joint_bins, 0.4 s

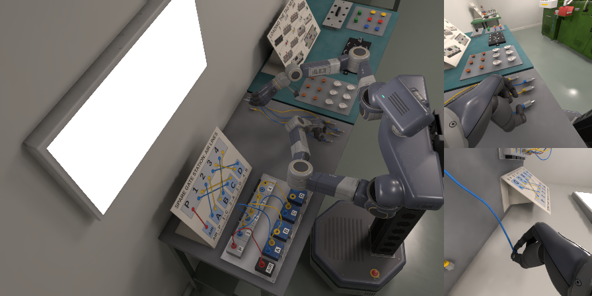R joints 76 85 -88 93 106 -31 -91, 602 -336 160, 80 -20 -57, 26 97 2, 0, tips 15 36 125, 16 57 126, 6 45 65, -10 42 58, -22 41 52. L joints -20 87 -105 61 -39 56 144, 258 -244 37, -45 13 -88, 28 96 0, 8, tips 18 -30 107, 18 -64 108, 6 -44 74, -10 -40 66, -21 -39 60. Torso joints 544. Base. Camera 416 885 1633, 16 -53 -83, -98 -14 -11

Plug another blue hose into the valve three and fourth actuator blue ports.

128 128 128 128 128 128 128 0 128 128 128 128 128 128 128 128 128 128 128 128 128 128 128 135 123 119 144 123 103 140 22 128 128 128 128 128 128 128 128 128 128 128 128 128 128 128 128 128 128 128
